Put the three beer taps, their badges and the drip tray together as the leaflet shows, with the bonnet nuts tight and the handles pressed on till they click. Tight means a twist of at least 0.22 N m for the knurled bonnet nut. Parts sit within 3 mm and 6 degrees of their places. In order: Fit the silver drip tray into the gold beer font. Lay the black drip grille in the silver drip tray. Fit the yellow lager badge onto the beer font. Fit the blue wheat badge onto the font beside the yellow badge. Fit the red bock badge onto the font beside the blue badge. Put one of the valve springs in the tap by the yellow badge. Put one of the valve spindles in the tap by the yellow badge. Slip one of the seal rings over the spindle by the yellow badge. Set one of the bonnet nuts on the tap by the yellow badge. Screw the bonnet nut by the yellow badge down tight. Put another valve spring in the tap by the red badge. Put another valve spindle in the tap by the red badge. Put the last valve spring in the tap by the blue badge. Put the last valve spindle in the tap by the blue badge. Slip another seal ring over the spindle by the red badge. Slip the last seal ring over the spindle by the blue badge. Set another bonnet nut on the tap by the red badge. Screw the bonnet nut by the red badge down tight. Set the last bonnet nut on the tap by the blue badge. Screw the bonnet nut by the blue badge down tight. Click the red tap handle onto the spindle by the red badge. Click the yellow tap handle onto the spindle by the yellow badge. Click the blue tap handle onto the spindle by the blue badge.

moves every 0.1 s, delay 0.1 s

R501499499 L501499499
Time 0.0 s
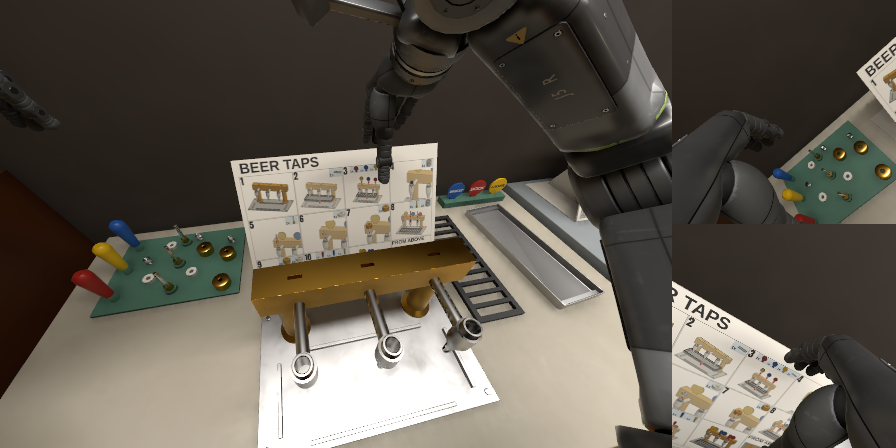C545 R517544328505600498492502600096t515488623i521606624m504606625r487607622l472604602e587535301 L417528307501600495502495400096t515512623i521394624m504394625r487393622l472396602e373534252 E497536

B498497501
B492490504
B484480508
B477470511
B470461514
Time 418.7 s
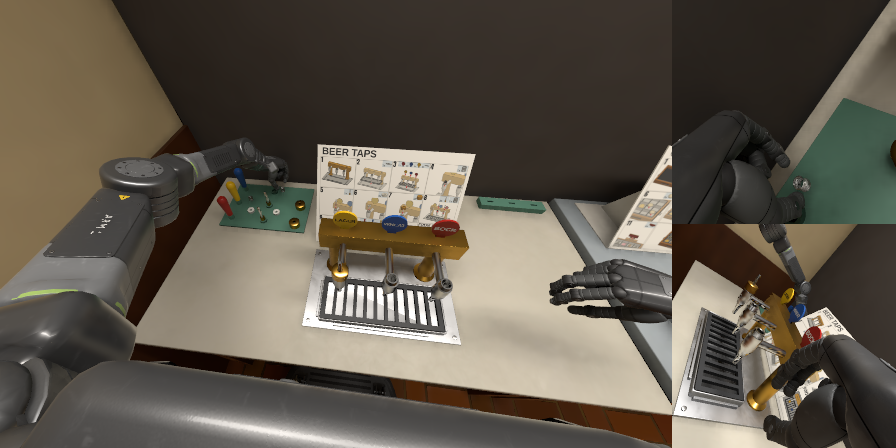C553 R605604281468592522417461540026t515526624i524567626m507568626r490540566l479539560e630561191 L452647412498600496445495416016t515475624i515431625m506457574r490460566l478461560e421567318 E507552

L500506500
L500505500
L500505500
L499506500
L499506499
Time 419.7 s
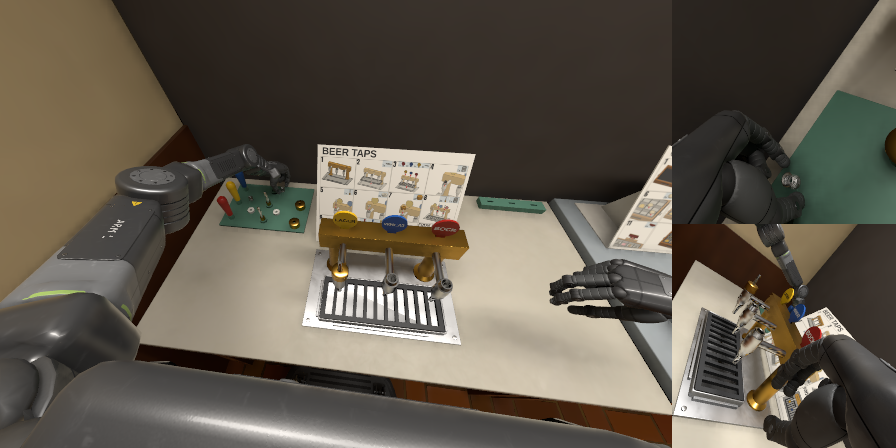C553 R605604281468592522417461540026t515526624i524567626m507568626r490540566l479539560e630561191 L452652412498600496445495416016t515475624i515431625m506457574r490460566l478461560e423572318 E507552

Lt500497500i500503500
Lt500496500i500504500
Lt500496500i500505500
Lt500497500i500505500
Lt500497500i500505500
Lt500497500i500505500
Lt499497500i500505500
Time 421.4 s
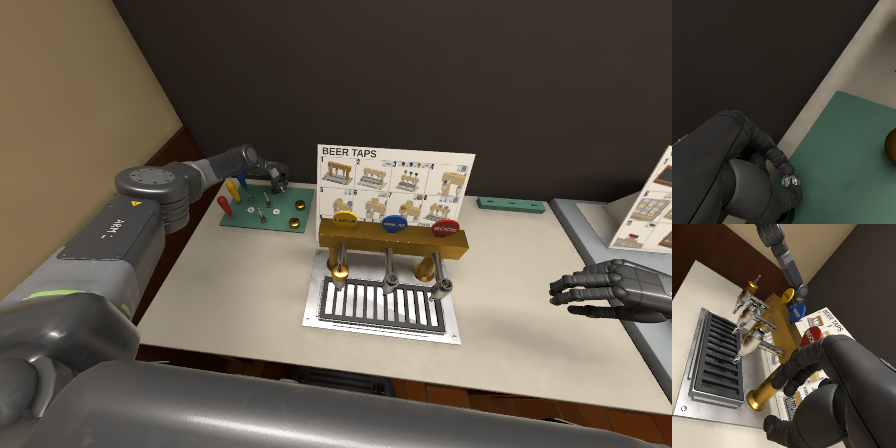C553 R605604281468592522417461540026t515526624i524567626m507568626r490540566l479539560e630561191 L452652412498600496445495416003t515468625i516442625m506456569r490460561l479460555e423571318 E507552

L500471498t500495498i500504499
L499464494499501500500t501496499m500500501
L500460490499503500500i500501500
L501460485500504500500e476465493
L499511503500499500500t499499501i500501501m500500507r500501506l500501505
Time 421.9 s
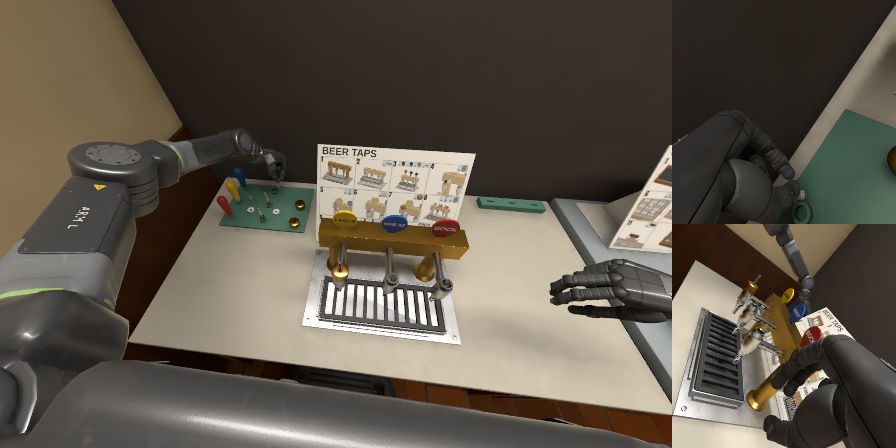C553 R605603281468592522417461540026t515526624i524567626m507568626r490540566l479539560e630561191 L452637410497600495444495417000t516463623i517446624m507456568r491459560l479459554e415559318 E507552

Lt499498501
L499525506t499497501i500502501l500501504
Lt500496500
Lt500498500
L499500498500499500500t501494498i501506498m500500498r499500498l500500499
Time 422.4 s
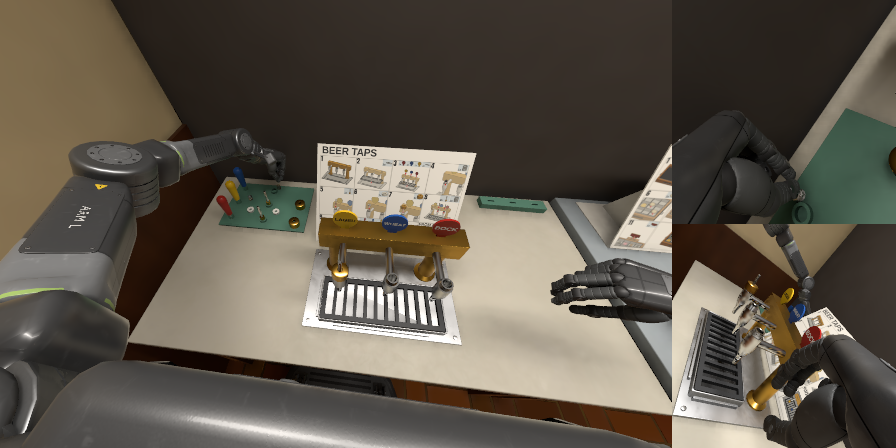C553 R605603281468592522417461540026t515526624i524567626m507568626r490540566l479539560e630561191 L452639410497600495445495417000t515461625i516447626m507456575r491460566l479461559e416560318 E507552

L498499498500496500500t500493498i501507498m500500497r500500497l500500497
L498497498500492500500i501507498m500500497r500500497l501500497
L497496497500488500500m500500497r500500497
L498495495500485499500t501494498m500500497r500500497l501499498
L497495495500484499500t501493498m500500497e499479500
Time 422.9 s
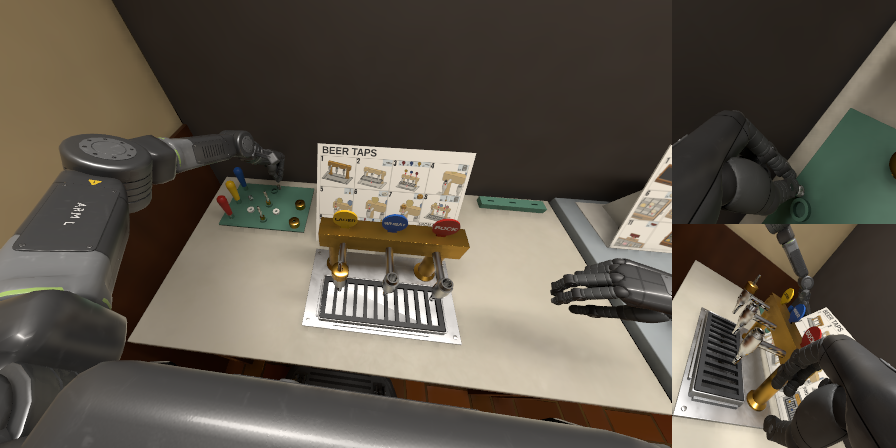C553 R605603281468592522417461540026t515526624i524567626m507568626r490540566l479539560e630561191 L451639410498600495453495412000t515460625i517449626m507456571r490460563l479461557e415556318 E507552

L497494495500483500500m500500497r500499498l500499498e500481500
L497494495500483500500
L497494495500483500500m500500498r500499499e501485500
L497495496500485499500r499499499l500500499e498492499
L497496496500487499500e496497498
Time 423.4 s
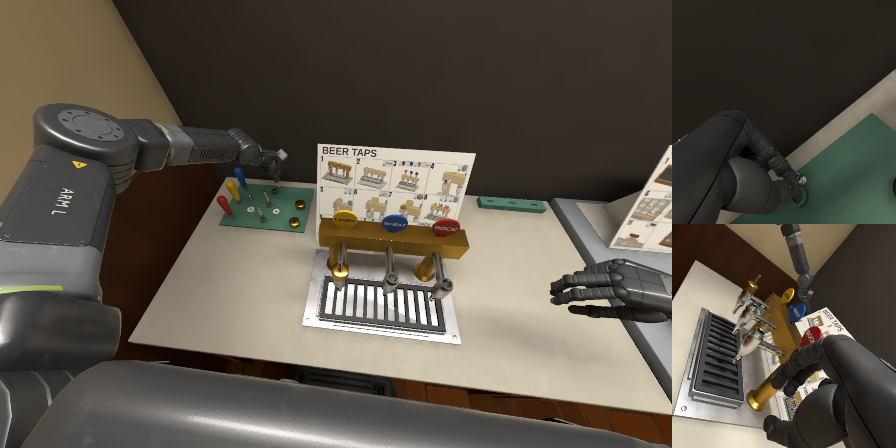C553 R605603281468592522417461540026t515526624i524567626m507568626r490540566l479539560e630561191 L449636407499600495479495402000t515460625i517449626m507456567r490459560l479460554e416547318 E507552

L498497497500490500500
L499496498500494500500e498499499
L499499498500497500500
hold
hold
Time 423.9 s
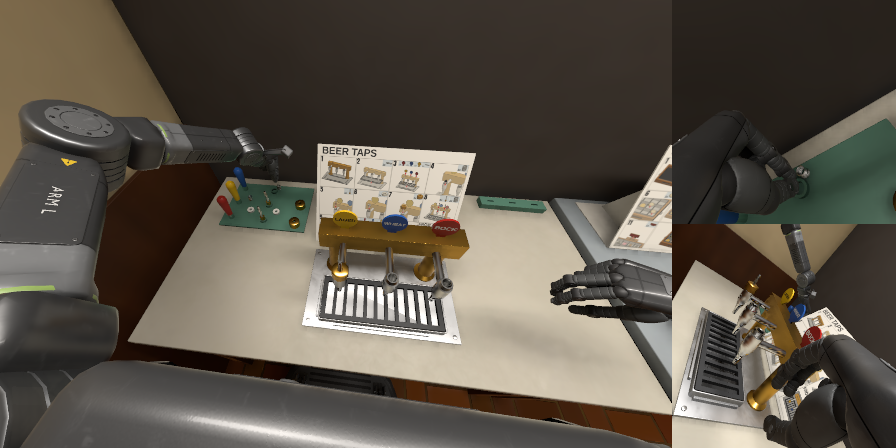C553 R605603281468592522417461540026t515526624i524567626m507568626r490540566l479539560e630561191 L448635406501600495494495400000t515460625i517449626m507456566r490459559l478459553e414546318 E507552

hold
hold
Lt501497499i501500500m500500502
Lt500513502i500487503m499502516
Lt499531503i502463503m498483546r500500502l501500502
Lt500540501i505456500m499449554r500500504l501501504
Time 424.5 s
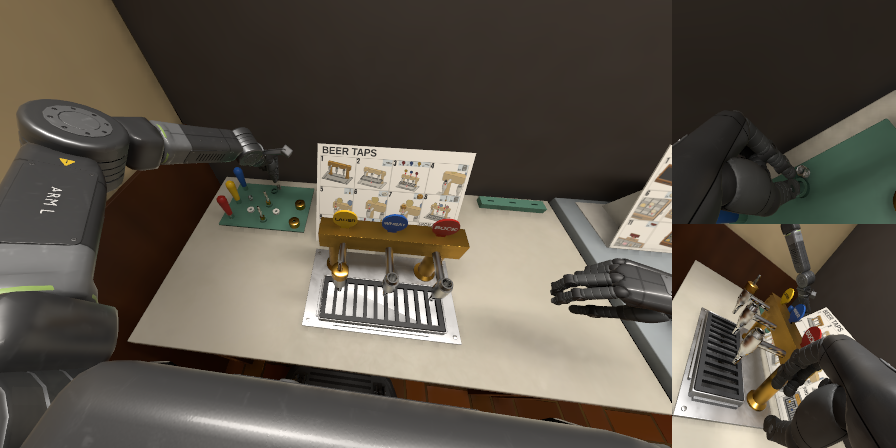C553 R605603281468592522417461540026t515526624i524567626m507568626r490540566l479539560e630561191 L448635406501600495494495400001t515466626i517441628m506459577r490459559l478459553e414546317 E507552

Lt501536497i505463496m501437537r500500504l500501503
Lt501526495i505480496m502454512r500499503l500500503
Li503489497r500500502l500500502
Lm500495500
Lr500501501
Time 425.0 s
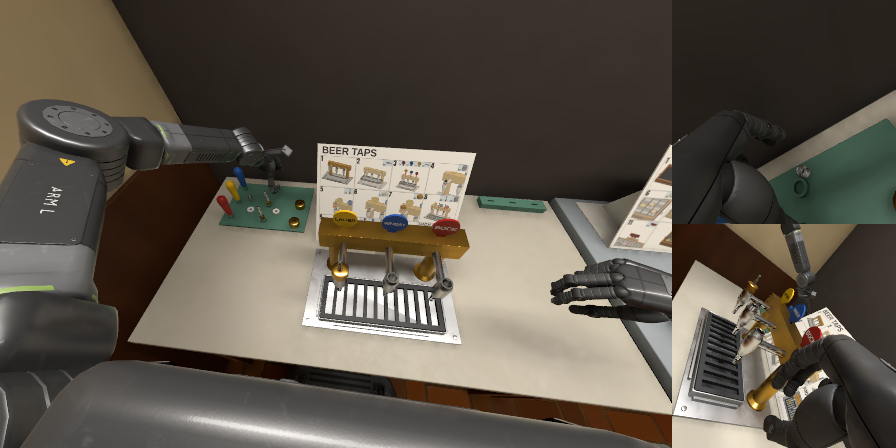C553 R605603281468592522417461540026t515526624i524567626m507568626r490540566l479539560e630561191 L448635406501600495494495400096t515511623i523396625m506395625r490459564l479460558e414546318 E507552

Lm500499500r500501501l500501501
hold
Lt500493502i500502501m500501500
L499500501500498500500t500487502i500507501m500507500
L499500501500495500500t500484501i500511501m500512500e500505500
L499501502500492500500t500488500i500512500m500512500
L498502502500490500500t500490500i500511500m500512500e500512501
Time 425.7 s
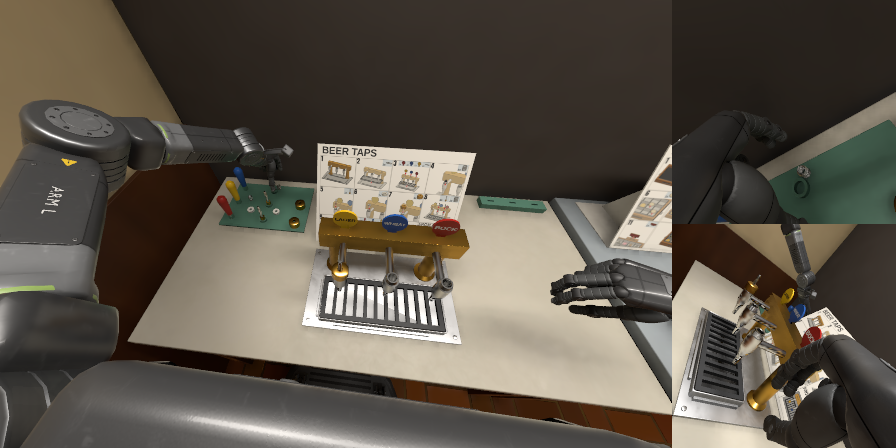C553 R605603281468592522417461540026t515526624i524567626m507568626r490540566l479539560e630561191 L448635406501600495497495400084t515500625i524402626m506401625r490460566l478461559e414546318 E507552

L498504503500489500500t500489500i500511500m500512500
L498505504500488500500t500486500i500512500m500512500
L498504506500489500500t500488500i500511500m500512500
L498506507500491500500t500490500i500512500m500512500
L497507508500492500500t500492500i500512500m500512500
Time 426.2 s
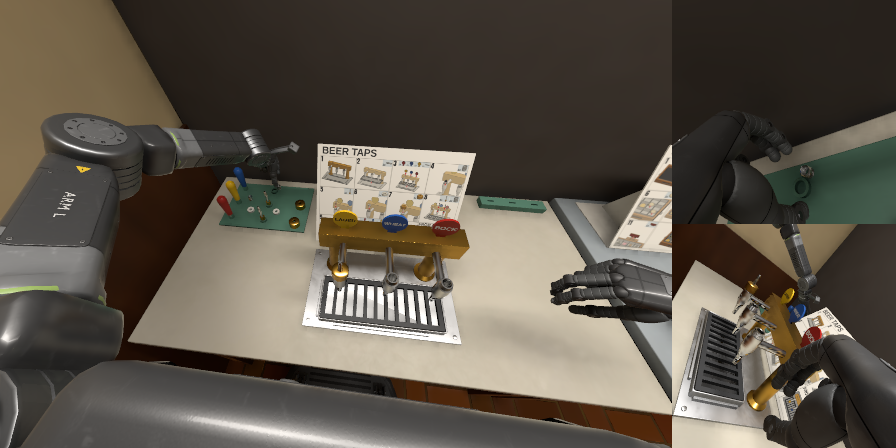C553 R605603281468592522417461540026t515526624i524567626m507568626r490540566l479539560e630561191 L447636407502600496513495401050t515484625i524419625m506418625r490460566l478461559e417551319 E507552

L497507509500493500500t500499499i500502499m500502499
L497508508500493500500t500501500i500501500m500501500
L498508506500494500500t500501500i500501500m500501500
L498509505500495500500t500496500i500504500m500504500l501499499
L498510505500497500500t500499500i500501500m500501500l501500500
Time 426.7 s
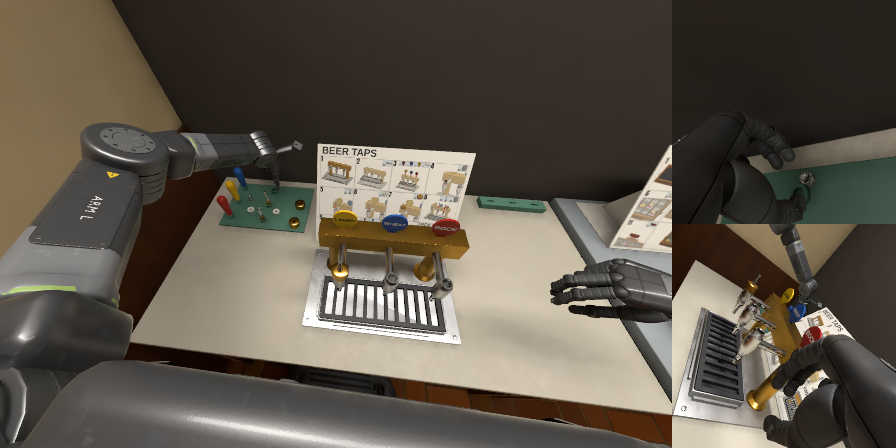C553 R605603281468592522417461540026t515526624i524567626m507568626r490540566l479539560e630561191 L445641411502600495527495404034t515477624i524429625m506429625r490460566l478461559e423555321 E507552

L497509504501498500500t500498500i500501500m500501500
L498508503501498500500t500495499i500503500m500503500r500500499l500500499
L498506503t500499500i500501500m500501500r500500501l500500501
L499505502500499500500t500496499i500502499m500502499r500500499l500500499
Lt500501500i500499500m500500501r500500501l500500501
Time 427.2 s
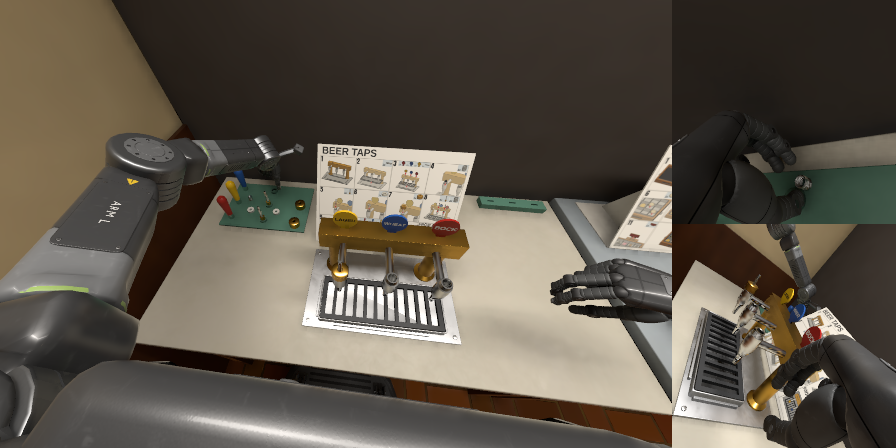C553 R605603281468592522417461540026t515526624i524567626m507568626r490540566l479539560e630561191 L444645413502600496531495405025t515473624i524433625m506433625r490460565l479461559e426560321 E507552

Lm500500501
Li500499501
Lm500500499
hold
L499500500
L499501501
L499503501
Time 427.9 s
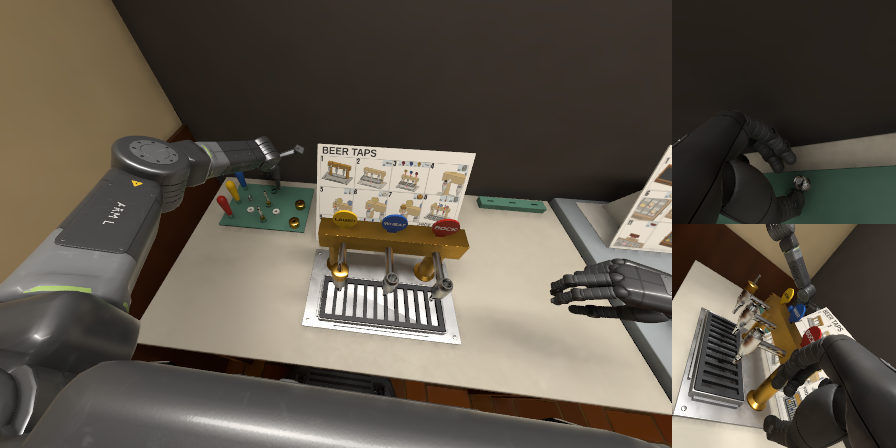C553 R605603281468592522417461540026t515526624i524567626m507568626r490540566l479539560e630561191 L444646413502600496532495405026t515473624i524432626m506433625r490460566l478461560e427560321 E507552

L499504501
L499505501
L499506501
L499507500
L498506500
